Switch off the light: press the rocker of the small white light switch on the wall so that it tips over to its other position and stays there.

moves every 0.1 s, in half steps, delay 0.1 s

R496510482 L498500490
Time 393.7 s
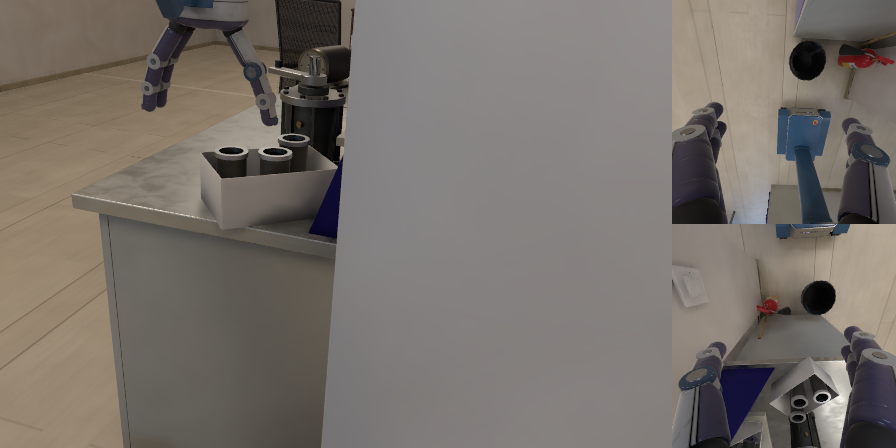C524 R463539423501600503404500529126t500425646i512574647m488574647e438490339 L355550453500600500596500471126t500575645i512426647m488426647e330488370

R498526476494500496500 L498498492
R504538476490500490500 L498500492
R510556476486502482500
R516570472486502474500
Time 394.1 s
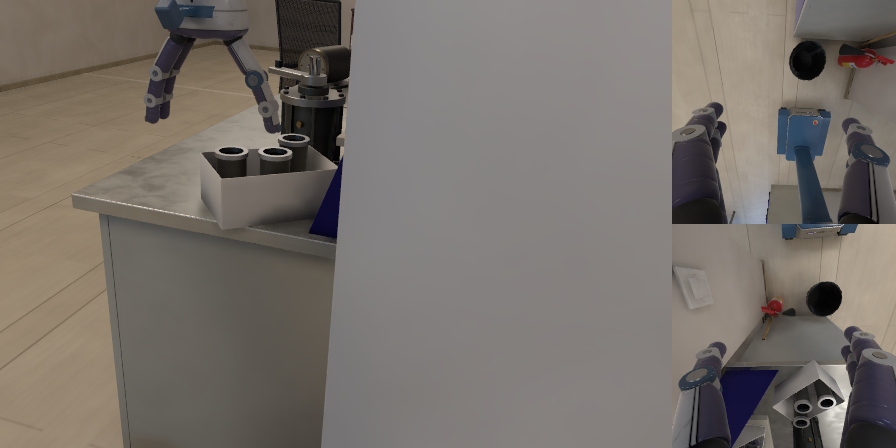C524 R465543421506600499404506529126t500425646i512574647m488574647e438490339 L355550453500600500596500471126t500575645i512426647m488426647e330489370

R519576468485502468500
R521576468483500468500
R523578468483500468500
R526578470483500468500
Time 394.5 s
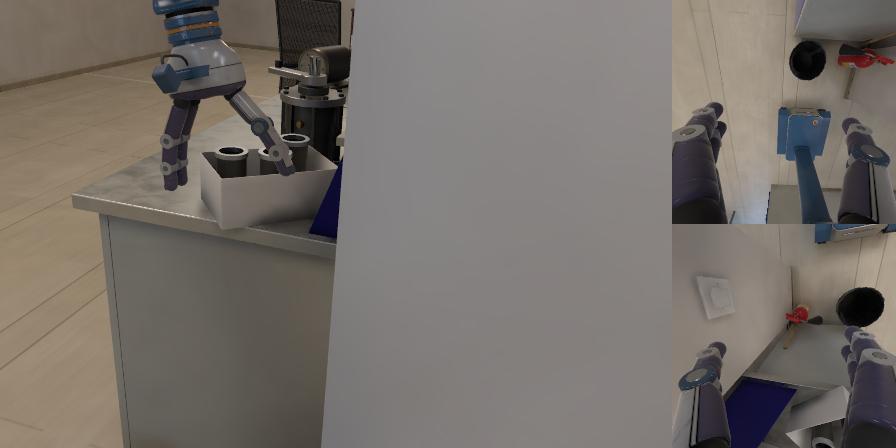C524 R470559416527595487409530528126t500425646i512574647m488574647e433490340 L355550453500600500596500471126t500575645i512426647m488426647e330489370

R526578470485502466500
R525578468485500466500
R525576464485500466500
R525576462487498466500
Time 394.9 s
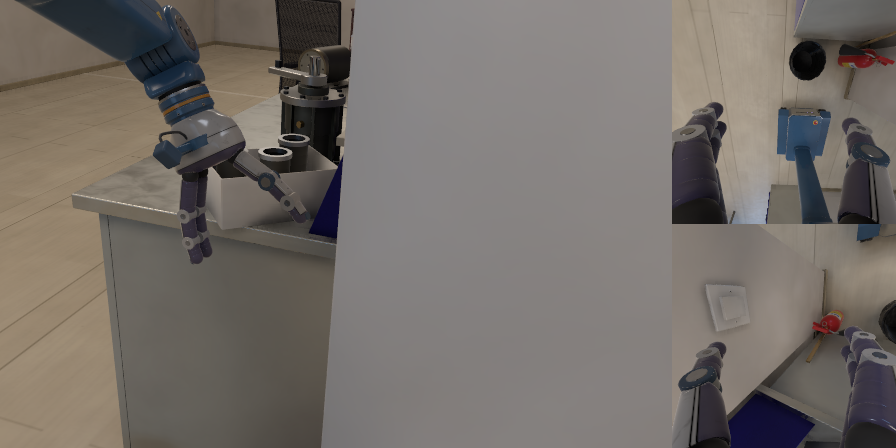C524 R476576410548584476419553523126t500425646i512574647m488574647e430495345 L355550453500600500596500471126t500575645i512426647m488426647e330489370

R525578460487498468500
R523574462488496470500
R519562466490496474500
R516550470492498478500
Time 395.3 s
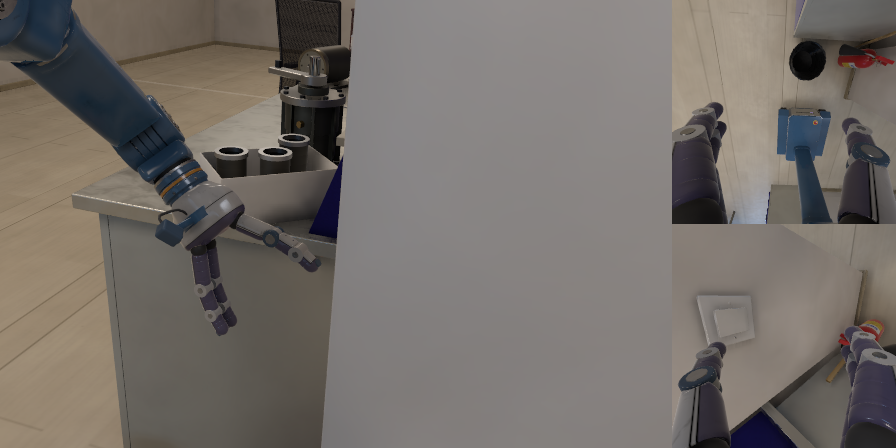C524 R482592402566569470432572516126t500425646i512574647m488574647e428503350 L355550453500600500596500471126t500575645i512426647m488426647e330489370

R512538474494498484500
R508526482496498488500
R504514488
hold
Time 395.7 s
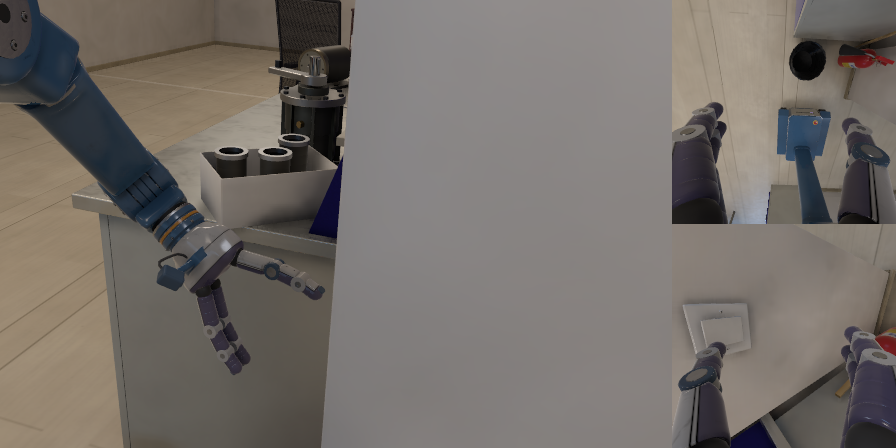C524 R485600398573560468441580512126t500425646i512574647m488574647e428510353 L355550453500600500596500471126t500575645i512426647m488426647e330489370

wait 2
R500498496
R500498496
R500496494
hold
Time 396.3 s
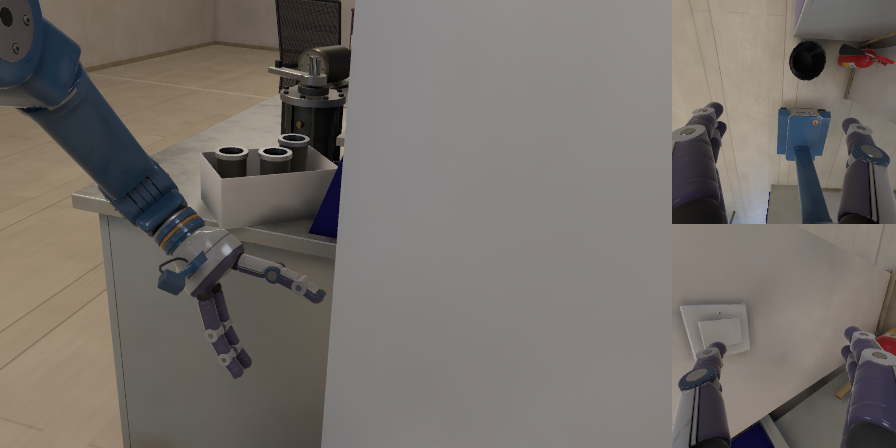C524 R485600398573560468441580512126t500425646i512574647m488574647e428510353 L355550453500600500596500471126t500575645i512426647m488426647e330489370

hold
hold
R514498492500500498500
R528498488500500496500
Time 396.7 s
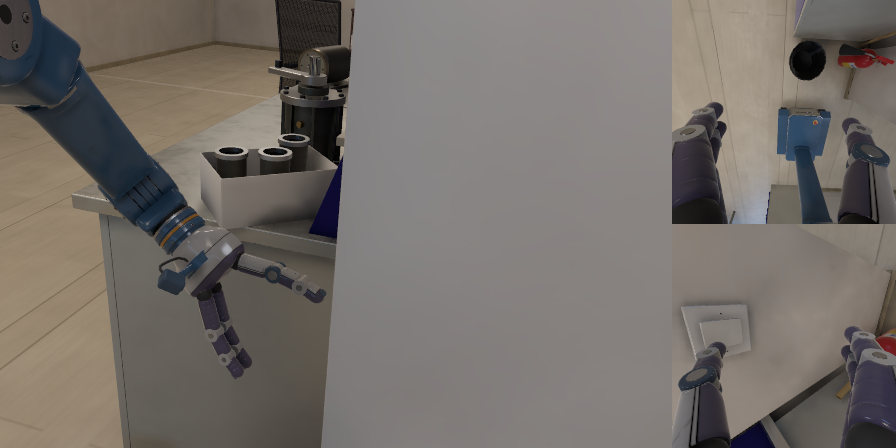C524 R485600398573560468441580512126t500425646i512574647m488574647e428510353 L355550453500600500596500471126t500575645i512426647m488426647e330489370

R536500483500498496500
R534498483500498496500
R528496488
R522496490
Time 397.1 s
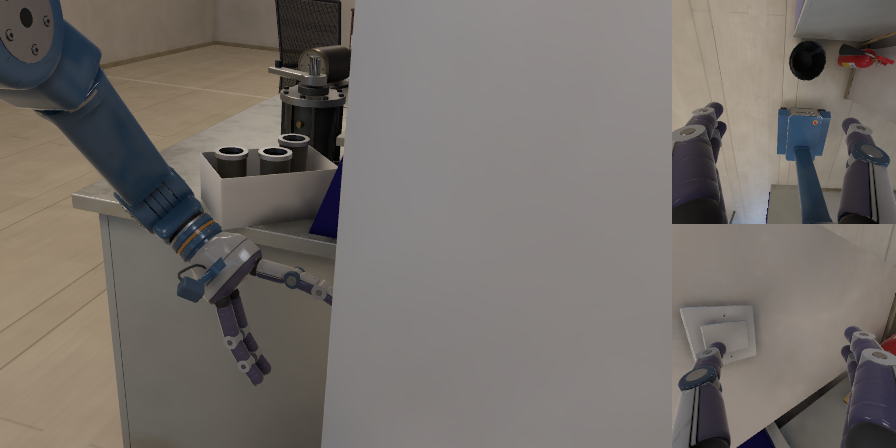C524 R492600395575558468442581512126t500425646i512574647m488574647e433510352 L355550453500600500596500471126t500575645i512426647m488426647e330489370

R518498490
R514498492
R508498494
R506500494500500500500
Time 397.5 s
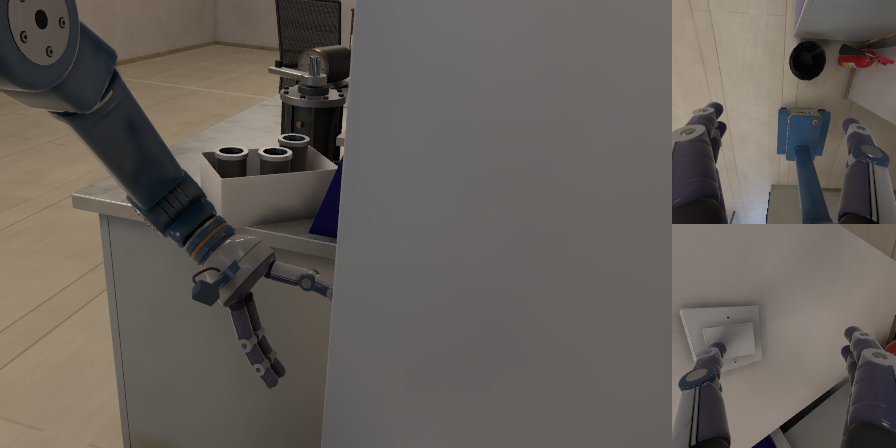C524 R496600394576557468443582511126t500426646i512574647m488574647e436509352 L355550453500600500596500471126t500575645i512426647m488426647e330489370

Rt500498499
R504500494
R500500494t500497499
R476500502
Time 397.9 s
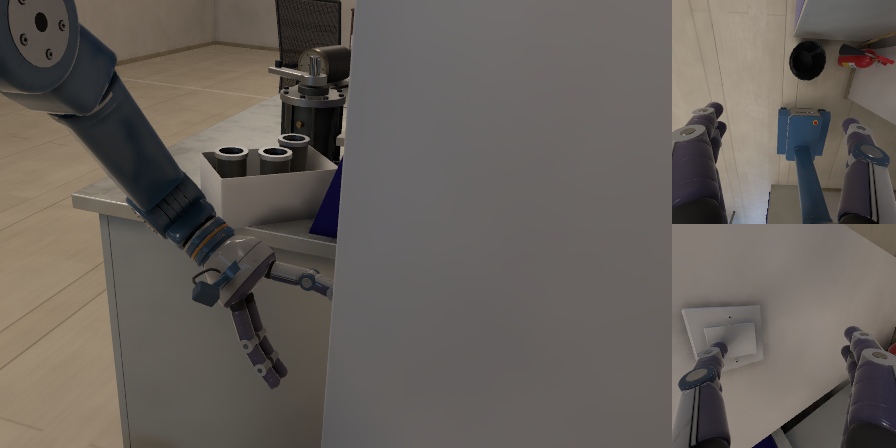C524 R496600394576556468444582511126t500427646i512574647m488574647e436510352 L355550453500600500596500471126t500575645i512426647m488426647e330489370

R446498511t500497499
R416498519t500499500
R404498524t500501500
R412498521
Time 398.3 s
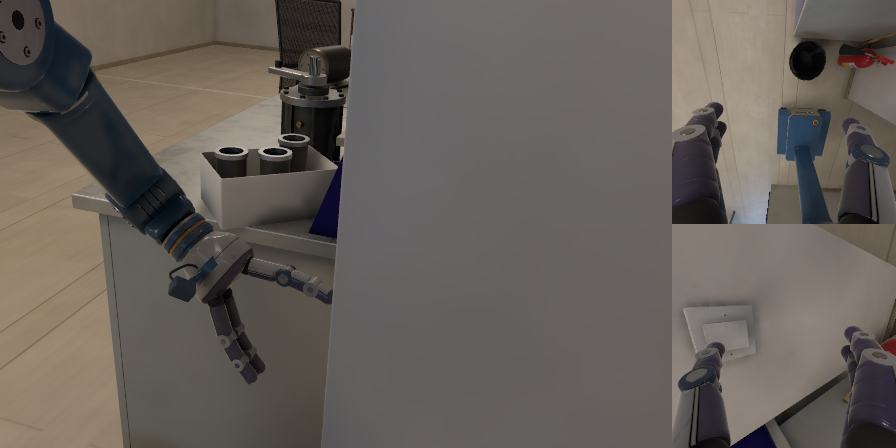C524 R487600397576557468444582511126t500423645i512574647m488574647e428510353 L355550453500600500596500471126t500575645i512426647m488426647e330489370

R428500517
R458500509
R484498500
hold
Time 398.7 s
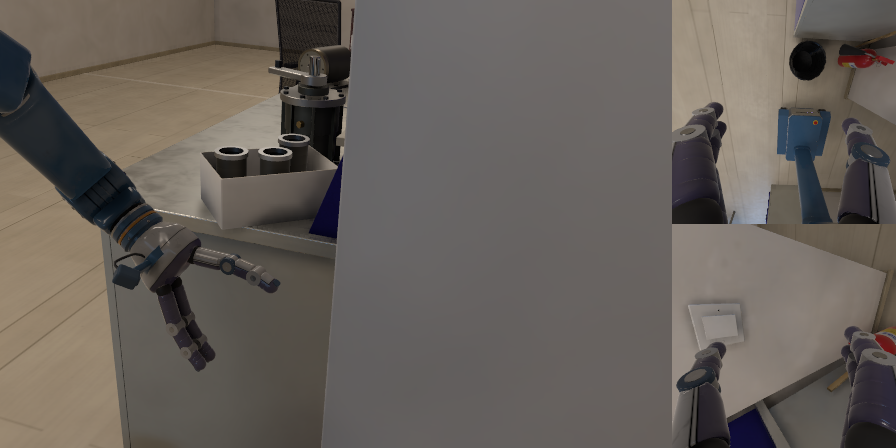C524 R472600402576557468444582511126t500425645i512574647m488574647e418513355 L355550453500600500596500471126t500575645i512426647m488426647e330489370

hold
hold
hold
hold
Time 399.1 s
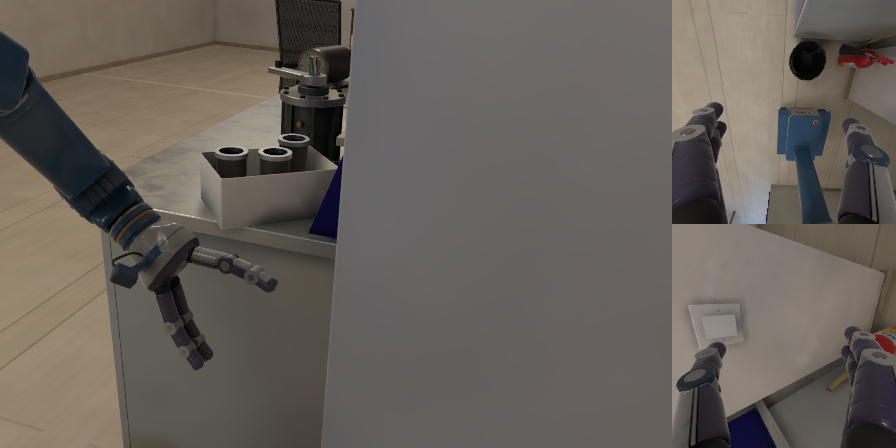C524 R472600402576557468443582511126t500425645i512574647m488574647e418513355 L355550453500600500596500471126t500575645i512426647m488426647e330489370

hold
hold
hold
hold
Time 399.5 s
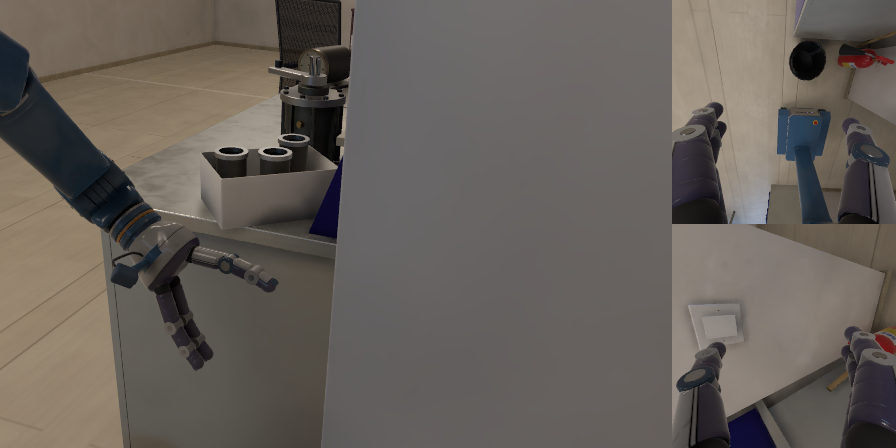C524 R472600402576557468443582511126t500425645i512574647m488574647e418513355 L355550453500600500596500471126t500575645i512426647m488426647e330489370

done
